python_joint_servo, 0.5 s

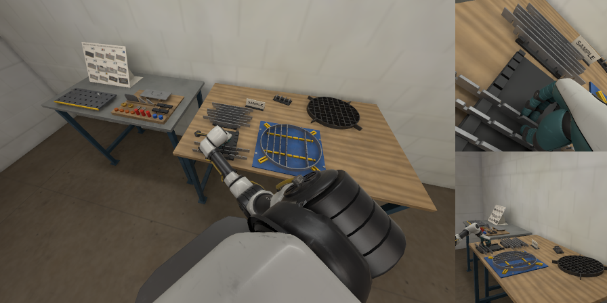R joints 17 8 80 -20 -72 51, 515 -366 29, 1 0 -100, 65 -76 0, 11, tips 15 34 124, 24 60 126, 7 60 125, -10 40 66, -21 39 60. Torso joints 453. Base. Head -38 52. Camera 51 -50 698, 48 -38 -79, -62 -79 0
arm.servo_j([0.293, 0.141, 1.396, -0.352, -1.253, 0.884])
arm.gripper.move(0.011)
arm.move_thumb(0.015, 0.034, 0.124)
arm.move_index(0.024, 0.060, 0.126)
arm.move_middle(0.007, 0.060, 0.125)
arm.move_ring(-0.010, 0.040, 0.066)
arm.move_little(-0.021, 0.039, 0.060)
torso.move(0.453)
base.move(0.000, 0.000, 0.000)
head.move(-0.664, 0.908)

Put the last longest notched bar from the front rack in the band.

arm.servo_j([0.292, 0.141, 1.396, -0.353, -1.252, 0.885])
arm.gripper.move(0.000)
arm.move_thumb(0.015, 0.041, 0.125)
arm.move_index(0.024, 0.053, 0.126)
arm.move_middle(0.006, 0.052, 0.126)
arm.move_ring(-0.010, 0.040, 0.065)
